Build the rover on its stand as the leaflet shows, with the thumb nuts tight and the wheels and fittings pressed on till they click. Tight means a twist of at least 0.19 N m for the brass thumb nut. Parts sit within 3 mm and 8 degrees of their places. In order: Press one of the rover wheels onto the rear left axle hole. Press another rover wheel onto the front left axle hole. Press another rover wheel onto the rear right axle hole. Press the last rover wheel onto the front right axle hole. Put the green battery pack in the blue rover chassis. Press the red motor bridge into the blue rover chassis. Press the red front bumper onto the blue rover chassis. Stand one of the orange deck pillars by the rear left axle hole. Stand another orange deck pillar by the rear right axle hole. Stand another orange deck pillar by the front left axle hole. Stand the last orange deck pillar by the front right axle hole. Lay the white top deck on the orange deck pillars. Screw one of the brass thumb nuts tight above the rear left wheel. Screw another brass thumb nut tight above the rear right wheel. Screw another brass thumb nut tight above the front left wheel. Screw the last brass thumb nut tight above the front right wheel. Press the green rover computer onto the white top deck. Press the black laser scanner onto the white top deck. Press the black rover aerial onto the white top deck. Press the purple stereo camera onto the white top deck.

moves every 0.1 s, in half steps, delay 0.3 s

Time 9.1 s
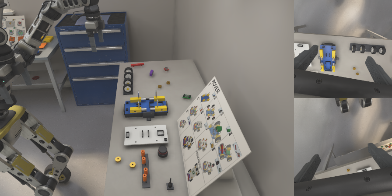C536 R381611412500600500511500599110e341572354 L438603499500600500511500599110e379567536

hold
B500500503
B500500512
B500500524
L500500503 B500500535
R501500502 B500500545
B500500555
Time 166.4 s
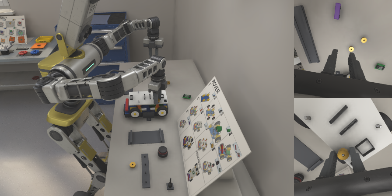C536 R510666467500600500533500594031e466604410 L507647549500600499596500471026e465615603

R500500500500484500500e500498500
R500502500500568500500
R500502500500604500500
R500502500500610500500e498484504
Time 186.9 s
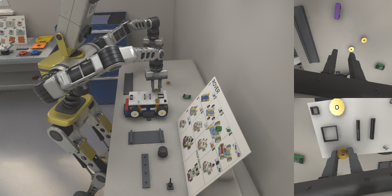C536 R509665489500600500400500507024e464588437 L507647549500600500596500471026e465615603

hold
R502500499500450500510
R502500499500400500507
R500502500500384500500
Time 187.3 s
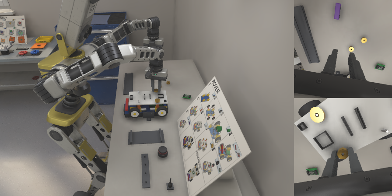C536 R509665489500600500404500527024e463588438 L507647549500600500596500471026e465615603

R498502501500384500500
R498500501500384500500
R500500500500384500500
R500500500500384500500e505512493
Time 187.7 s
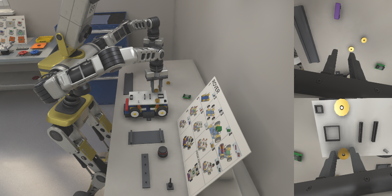C536 R509665488500600500410500457031e466592434 L507647549500600499596500471026e465615603

R500500500500384500500
R500498500500384500500
R500500500500384500500
R500502500500384500500
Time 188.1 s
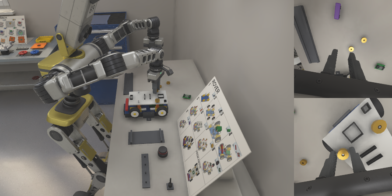C536 R509665488500600500477500403031e467596432 L507647549500600499596500471026e465615603

R500502500498384501500
R500500500498384501500
R500500500500384500500
R500500500501384502500
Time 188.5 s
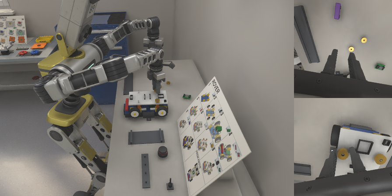C536 R509665488500600500561500421031e468600430 L507647549500600499596500471026e465615603

R500500500501384502500
R501500502500384500500
R500500500500384500500
R500500500500384500500
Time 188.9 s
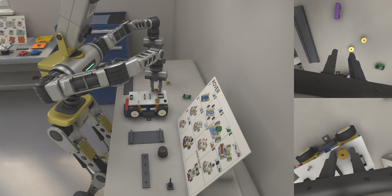C536 R509665488500600500600500498031e469604429 L507647549500600500596500471026e465615603

R500500500500384500500
R498500501498382501500e500506500
R500500500500382500500
R500500500500384500500
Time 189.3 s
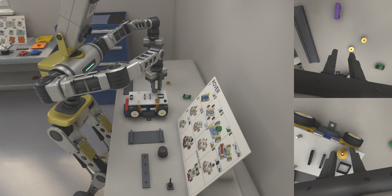C536 R509665488500600500564500577031e470607428 L507647549500600500596500471026e465615603

R500500500498384501500
R500500500498384501500
R500502500500400500469
R500502500500484500500
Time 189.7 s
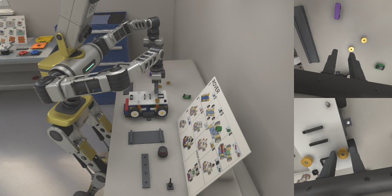C536 R509665488500600500479500598031e470609428 L507647549500600500596500471026e465615603

R500500500500572500500
R500500500500610500500
R500500500500616500500e498484504
R500500500500616500500
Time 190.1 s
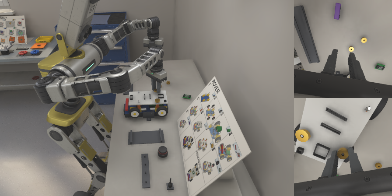C536 R509665489500600500446500584024e470609428 L507647549500600500596500471026e465615603

R500500500499616498500
R500500500499616498500
R500500500500616500500
R500500500500616500500
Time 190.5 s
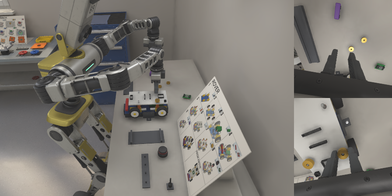C536 R509665488500600500531500595024e470606428 L507647549500600500596500471026e465615603

R501500502499616498500
R501500502499618498500
R501500502500618497500
R501500502500616497500e495480504
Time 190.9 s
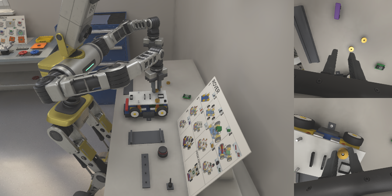C536 R509665488500600499593501535024e469604429 L507647549500600500596500471026e465615603

R501500502502616499500
R501500502500616497500
R501500502500616497500
R503500500499616498500
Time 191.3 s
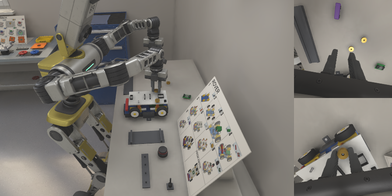C536 R509665488499600499586500449024e469601430 L507647549500600500596500471026e465615603

R503500500500616500500
R503500500499618498500
R503500500499618498500e490476513
R503500500499616498500
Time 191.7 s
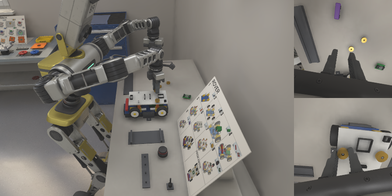C536 R509665488499600500514500401024e468598431 L507647549500600500596500471026e465615603

R503500500499616498500
R502500499499616498500
R502500499499616498500
R502500499499616498500
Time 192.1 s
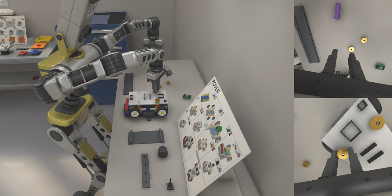C536 R509665489500600500431500427024e466593434 L507647549500600500596500471026e465615603

R502500499499600498510
R502500499500518500507
R500500500500430500500
R500502500500390500500
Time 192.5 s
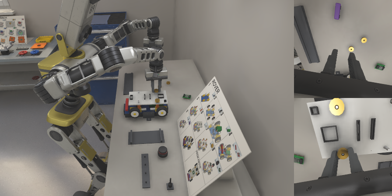C536 R509665489500600500400500506025e464589437 L507647549500600500596500471026e465615603

R500500500500382500500
R500500500500384500500
R500500500500384500500
R500500500500384500500
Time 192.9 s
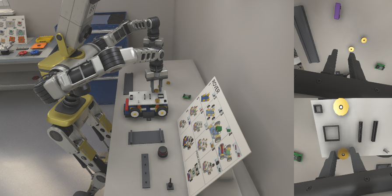C536 R509665489500600500410500457031e466593434 L507647549500600500596500471026e465615603

R500500500500384500500e505512493
R500500500500384500500
R500500500500384500500
R500502500500384500500
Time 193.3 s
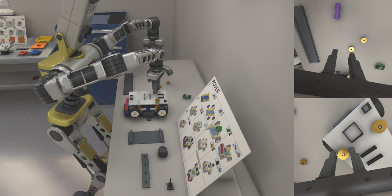C536 R509665488500600500477500403031e467597431 L507647549500600499596500471026e465615603

R500502500498384501500
R500500500498384501500
R500500500500384500500
R500500500501384502500
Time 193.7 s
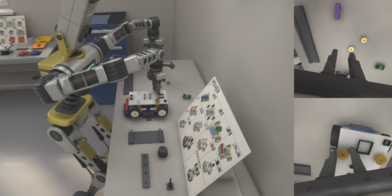C536 R509665488500600500561499421031e469601430 L507647549500600499596500471026e465615603

R500500500501384502500
R500500500500384500500
R500500500500384500500
R498500501500382500500
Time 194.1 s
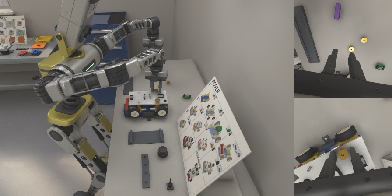C536 R509665489500600500600500498031e469604429 L507647549500600500596500471026e465615603

R500500500500382500500
R500500500498384501500e500506500
R500500500498384501500
R500500500500384500500
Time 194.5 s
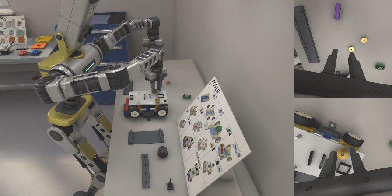C536 R509665489500600500563500577031e470607428 L507647549500600499596500471026e465615603

R500500500500384500500
R500500500500384500500
R500500500498392501500
R500500500500434500500
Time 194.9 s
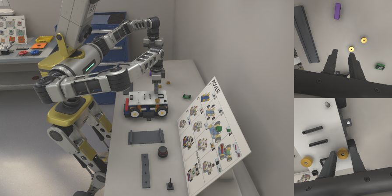C536 R509665488500600500480500598031e470609428 L507647549500600499596500471026e465615603

R500500500500478500500
R500500500
hold
R500500500500508500469
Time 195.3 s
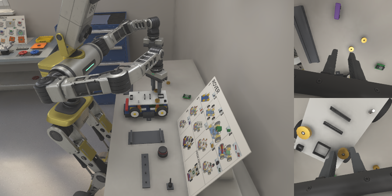C536 R509665489500600500426500567031e470610428 L507647549500600499596500471026e465615603

R500500500500550500500
R500500500500594500500
R500500500500612500500e497486500
R500502500500616500500
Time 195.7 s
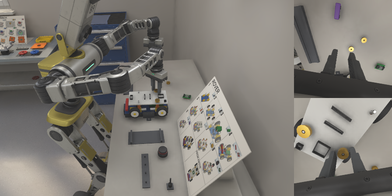C536 R509665489500600500427500569030e470610428 L507647549500600500596500471026e465615603

R500502500500616500500
R500502500499616498500
R500502500499618498500
R500502500500618500500
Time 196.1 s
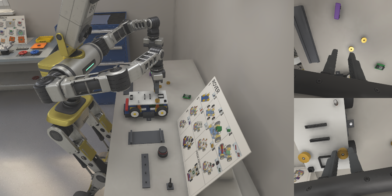C536 R509665489500600500509500600024e470608428 L507647549500600499596500471026e465615603

R500502500500616500500
R501502502500616500500
R501502502499616498500e496482508
R501502502499616498500
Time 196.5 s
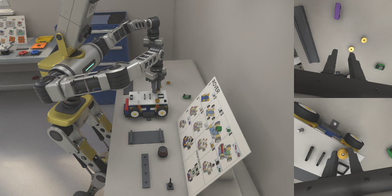C536 R509665488500600500584500555024e470606428 L507647549500600500596500471026e465615603

R501502502500616497500
R501502502502616499500
R501502502502616499500
R503502500500616500500
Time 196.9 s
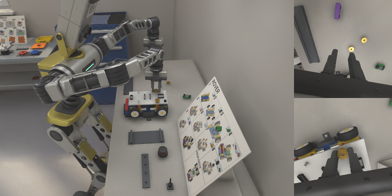C536 R509665488500600499595500469024e469602430 L507647549500600500596500471026e465615603

R503502500500616500500
R503502500499618498500
R503502500499618498500e492478509
R503502500499616498500
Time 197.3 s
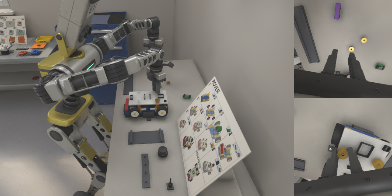C536 R509665488499600500536500407024e468599430 L507647549500600500596500471026e465615603

R503502500499616498500
R502502499499616498500
R502502499499616498500
R502502499499616498500
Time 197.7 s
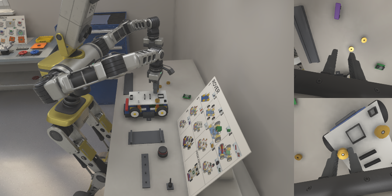C536 R509665489500600500449499414024e467595433 L507647549500600500596500471026e465615603

R502502499499616498500
R502502499500600500510
R502502499500520500507
R501500502500434500500
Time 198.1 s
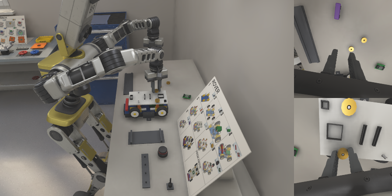C536 R509665489500600499401500485024e465591436 L507647549500600500596500471026e465615603

R500498500500396500500
R500500500500388500500
R500500500500388500500e505512491
R500500500500388500500
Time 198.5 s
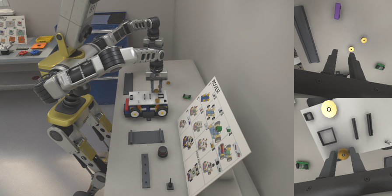C536 R509666489500600499402499481031e466592434 L507647549500600500596500471026e465615603

R500500500500388500500
R500500500500388500500
R500500500500388500500
R500500500500388500500
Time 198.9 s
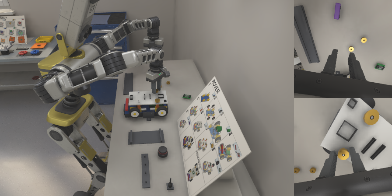C536 R509666489500600499451499413031e467596432 L507647549500600499596500471026e465615603

R500502500501390502500
R500500500498390501500
R500500500500388500500
R500500500500388500500
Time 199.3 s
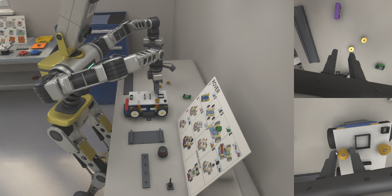C536 R509665489500600500534500406031e468600430 L507647549500600499596500471026e465615603

R500502500500388500500
R500500500500388500500
R500500500498390501500
R500500500498390501500
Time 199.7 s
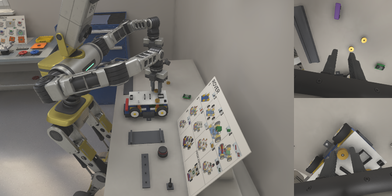C536 R509666488500600500589500454031e469603429 L507647549500600499596500471026e465615603

R498500501501388502500
R500500500501388502500
R500500500500388500500e501502502
R500500500500388500500
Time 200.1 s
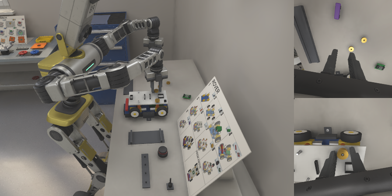C536 R509666489500600499593500537031e470606429 L507647549500600499596500471026e465615603

R500500500500388500500
R500500500500388500500
R500500500498388501500
R500500500498404501469
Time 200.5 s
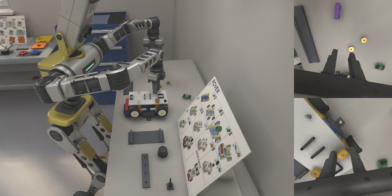C536 R509665489500600500522500598031e470608428 L507647549500600499596500471026e465615603

R500502500500484500500
R500502500500568500500
R500502500500606500500
R500502500500612500500
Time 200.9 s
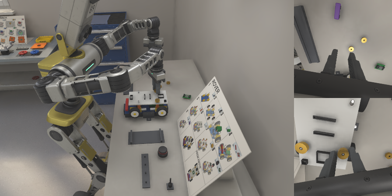C536 R509665489500600499453500588024e470609428 L507647549500600499596500471026e465615603

R500502500499610498500
R500502500499610498500
R500502500500612500500
R500502500500612500500e497484503
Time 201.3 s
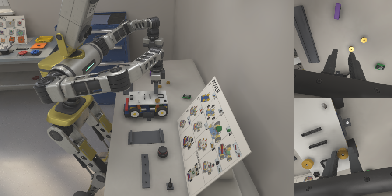C536 R509665488500600500528500596024e470608428 L507647549500600500596500471026e465615603

R501502502499610498500
R501502502499610498500
R501502502502612499500
R501502502502612499500
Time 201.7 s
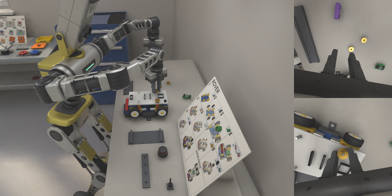C536 R509665488500600499591501542024e470605429 L507647549500600500596500471026e465615603

R501502502500610497500
R501502502499610498500
R501502502500612500500
R501502502502612499500e494480505
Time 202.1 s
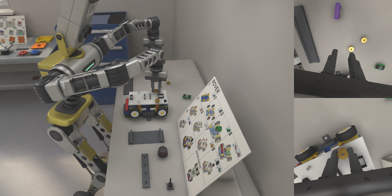C536 R509666488500600500595500469024e469603429 L507647549500600500596500471026e465615603

R503502500500610497500
R500502500499610498500
R500502500500612500500
R500502500500614500500
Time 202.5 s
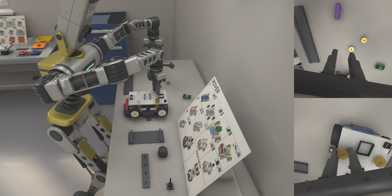C536 R509666489500600500529500404024e468599431 L507647549500600500596500471026e465615603

R500502500500614500500
R500500500500604500500
R500500500500564500500
R503500500500524500500
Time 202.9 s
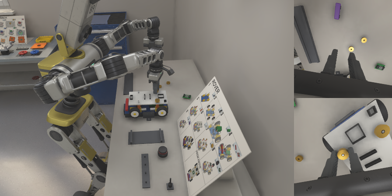C536 R509666488500600500447500415025e467595432 L507647549500600500596500471026e465615603

hold
hold
R500500500500508500500
R500500500500544500500
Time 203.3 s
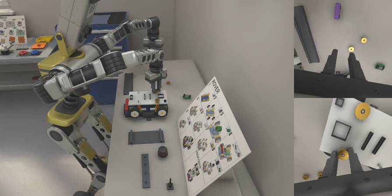C536 R509666488500600500419500442024e466594433 L507647549500600500596500471026e465615603

R501500502499582498500
R501500502499598498500
R501500502500596500500
R502500499500560500500
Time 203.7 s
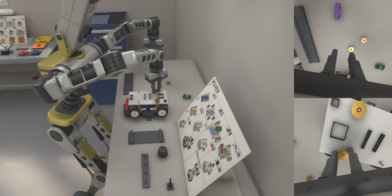C536 R509666488500600500407500462025e466592434 L507647549500600500596500471026e465615603

R502500499502522499500
hold
hold
R502500499500500500510
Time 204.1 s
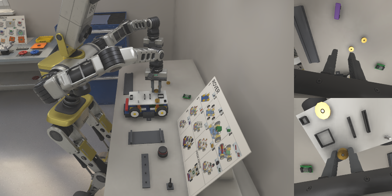C536 R509666489500600499401500516024e465590436 L507647549500600500596500471026e465615603

R502500499500500500509
R500500500
hold
R498494501 L500506500
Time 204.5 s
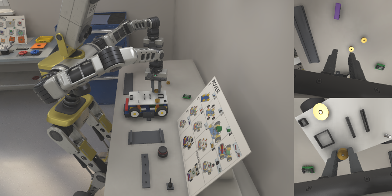C536 R509666489500600500401500517031e465590436 L507647549500600499596500471026e465615603

R500468500 L500530500
R498442494 L500560500
R484440467 L500582500
R467454437e469446440 L500596500
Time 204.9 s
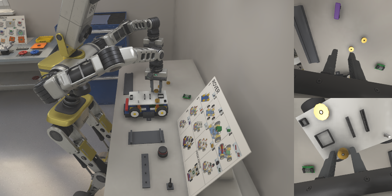C536 R509663489500600500401500517033e464589435 L507650549500600500596500471026e464616604

R458472416e463450422 L500602500
R453488407e461462413 L500598500500498500500
R450494404498500501500e458472410 L506580488500482500500
R450494404 L514556476502464499500
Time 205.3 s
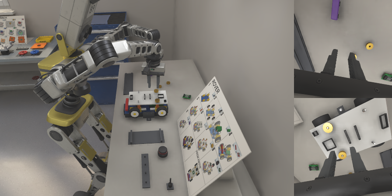C536 R503652476501600500401501517033e458579423 L507670549500600500596500471026e462619605

R450494404 L519524466502448499500
R450496404 L523498458499436498500
R452496403 L526492456499432498500
R453494404 L524496457500434500513
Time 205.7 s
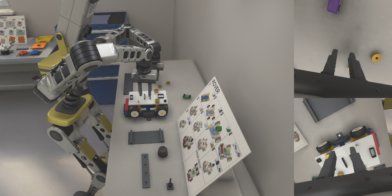C536 R492651455501600500401501517033e447573403 L510683545500600500600500496026e468620602

R452494405 L519498464500444500500e536490471
R450494404 L514500473500456500500
R450494404 L509500485500476500500
R450494404
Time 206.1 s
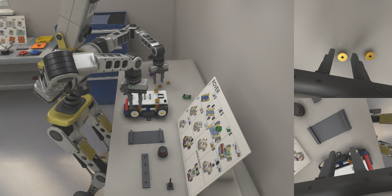C536 R481650434501600500401501517033e432573386 L515682535500600500590500543039e477618596

R452494405e418564427
R453494404e421582431 L500498500500500500500
R452496400e421586443
R451494401 L500500500
